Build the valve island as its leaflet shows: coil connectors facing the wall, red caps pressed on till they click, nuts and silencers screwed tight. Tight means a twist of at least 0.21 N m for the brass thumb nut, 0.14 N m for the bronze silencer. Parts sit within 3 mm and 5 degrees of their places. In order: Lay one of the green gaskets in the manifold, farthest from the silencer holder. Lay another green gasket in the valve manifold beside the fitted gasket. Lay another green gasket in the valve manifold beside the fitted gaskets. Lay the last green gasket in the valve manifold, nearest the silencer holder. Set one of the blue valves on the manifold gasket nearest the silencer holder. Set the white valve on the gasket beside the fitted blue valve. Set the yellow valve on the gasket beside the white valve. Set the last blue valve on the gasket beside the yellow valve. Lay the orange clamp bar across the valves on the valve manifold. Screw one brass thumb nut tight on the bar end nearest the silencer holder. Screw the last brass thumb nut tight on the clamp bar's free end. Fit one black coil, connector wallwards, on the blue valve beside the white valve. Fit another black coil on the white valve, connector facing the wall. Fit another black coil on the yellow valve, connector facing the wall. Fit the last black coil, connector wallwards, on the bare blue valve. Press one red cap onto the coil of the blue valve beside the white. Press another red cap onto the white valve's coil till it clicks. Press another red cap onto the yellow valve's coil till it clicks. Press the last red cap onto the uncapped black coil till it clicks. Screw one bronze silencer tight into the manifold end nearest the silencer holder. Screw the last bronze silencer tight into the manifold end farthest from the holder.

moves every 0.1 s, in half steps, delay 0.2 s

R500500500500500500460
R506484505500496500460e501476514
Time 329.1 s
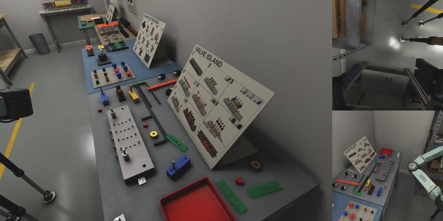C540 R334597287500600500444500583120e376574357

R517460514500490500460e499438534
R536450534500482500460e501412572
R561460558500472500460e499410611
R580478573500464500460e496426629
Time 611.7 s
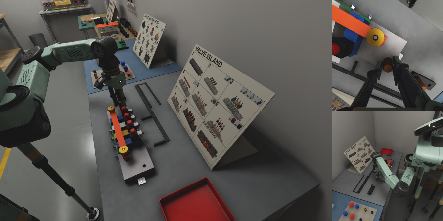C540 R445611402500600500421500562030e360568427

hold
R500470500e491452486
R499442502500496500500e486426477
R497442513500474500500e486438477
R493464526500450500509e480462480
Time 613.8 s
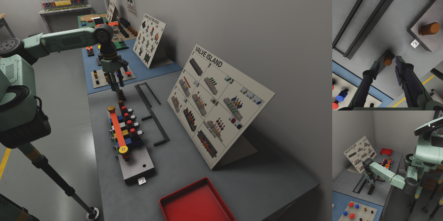C540 R437608433500600500457500410039e348556419

R500524500
R497544500502502501500
R497540500
R500524500
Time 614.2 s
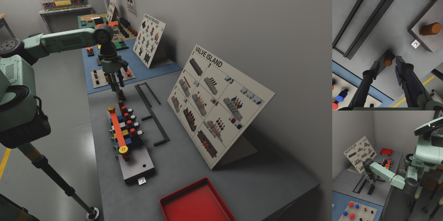C540 R437611432500600500456500410039e348558419

hold
R500502500
R500500500500500500481
hold
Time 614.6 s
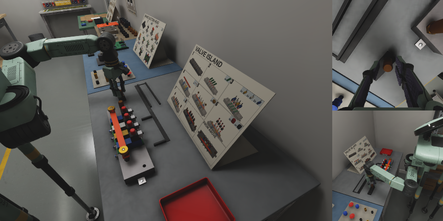C540 R437616433500600500456500410039e347560420

hold
hold
hold
hold
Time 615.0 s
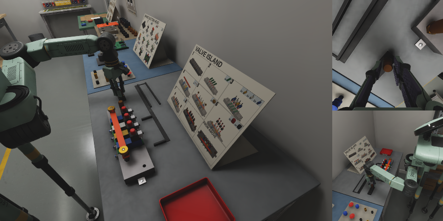C540 R437616433500600500456500410022e347560420

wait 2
R500480500
R500460500
R501444496500496500500
R504434490500488500500
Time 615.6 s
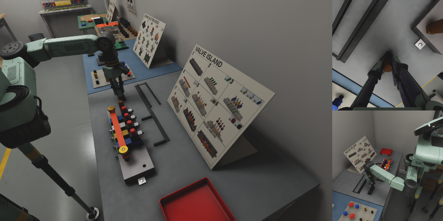C540 R437613433500600500456500410022e348558419

R510420474500474500500
R517412454500460500500e524462494
R527416430500452500500e534478506
R531432416499450502500e545494518
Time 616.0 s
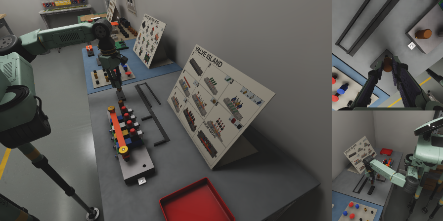C540 R438597429500600500469500405022e350549417

R535450406499452502500e555500522
R537462400500452500500e559494517
R538472395500450500500e568496520
R540480394499450502500e572488515
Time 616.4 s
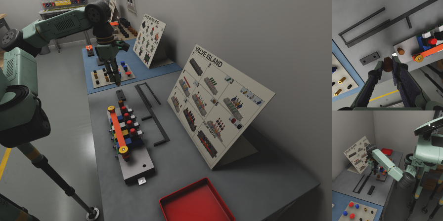C540 R445584410500600501504501400022e361548421

R541488392497450500500e580488512
R541494392498452499500e581482505
R541498392498452499500e586480499
R541500392498450499500e592478493
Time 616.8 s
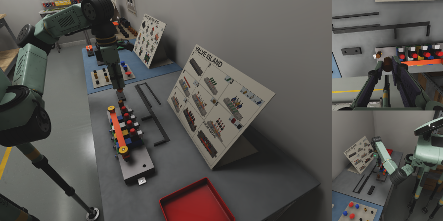C540 R454580387499600501540501408022e378544423

R541504392498450499500e601486490
R541506390497450500500e613496487
R540512394497452500500e616506482
R541518392498452499500e623512475
